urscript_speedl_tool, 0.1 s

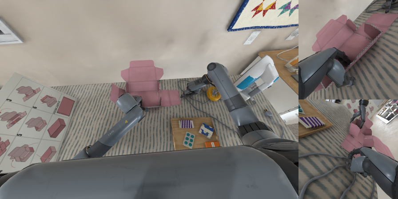R 286 637 420, 1 100 2, -100 1 -6, 0, tips 35 77 95, 30 111 120, 6 40 65, -13 38 59. L -70 623 306, 0 99 -14, -12 -13 -98, 50, tips 17 -15 123, 27 -82 125, 6 -81 124, -15 -79 121. Base. Head -5 59. Camera 1552, 0 86 51, 100 0 0

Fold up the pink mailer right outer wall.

speedl(in_tool([0.007, 0.035, 0.004, 0.02, 0.05, -0.01]), a=5) # right
rq_move(255) # right
set_thumb([0.000, 0.000, 0.000]) # right
set_index([0.000, 0.000, 0.000]) # right
set_middle([0.000, 0.000, 0.000]) # right
set_ring([0.000, 0.000, 0.000]) # right
speedl(in_tool([-0.004, 0.007, 0.047, -0.11, 0.01, -0.04]), a=5) # left
rq_move(130) # left
set_thumb([0.000, 0.000, 0.000]) # left
set_index([0.000, 0.000, 0.000]) # left
set_middle([0.000, 0.000, 0.000]) # left
set_ring([0.000, 0.000, 0.000]) # left
set_base([0.000, 0.000, 0.00])
set_head([0.00, 0.00])
